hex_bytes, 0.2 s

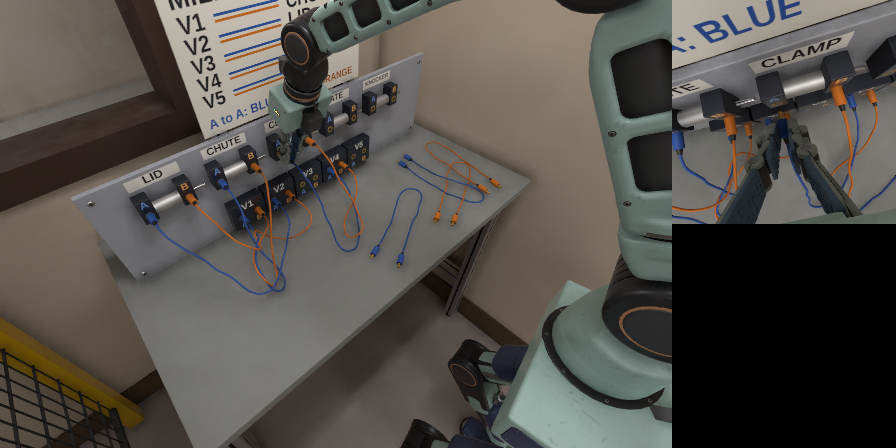R -116 424 618, -27 91 31, 77 1 64, 12. Camera 1420, -3 72 69, 100 4 0

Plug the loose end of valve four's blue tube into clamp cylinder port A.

8148018088058017F4FFF
